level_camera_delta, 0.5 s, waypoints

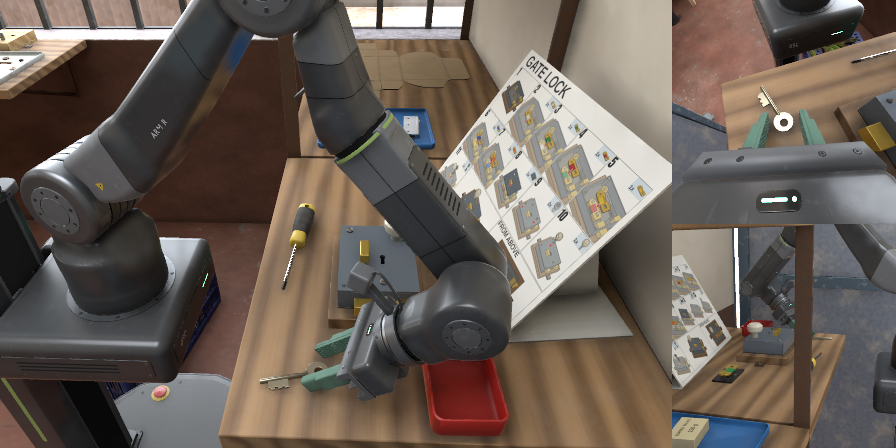R -27 519 393, -71 67 22, 30 0 96, 42. Camera 537, -1 60 80, 100 1 0

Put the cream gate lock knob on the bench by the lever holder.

R545438531467512491514
